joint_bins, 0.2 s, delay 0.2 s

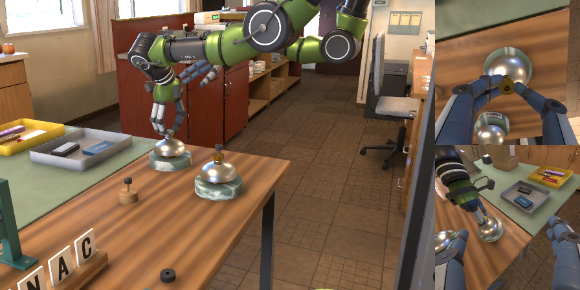R joints 14 8 91 69 -104 30, 590 -146 214, 61 58 -54, 65 -76 -7, 126, tips 0 -75 146, 12 74 147, -12 74 147. L joints -14 35 49 38 -93 76, 617 16 100, 1 1 -100, -46 -89 -2, 16, tips 0 18 144, 12 -15 145, -12 -15 145. Torso joints 742. Camera 216 1053 465, 23 -91 -35, -97 -24 0

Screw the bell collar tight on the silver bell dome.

128 128 128 128 128 128 255 128 128 128 128 128 128 128 128 128 129 105 168 135 165 199 49 128 131 128 128 125 128 128 125 128 128
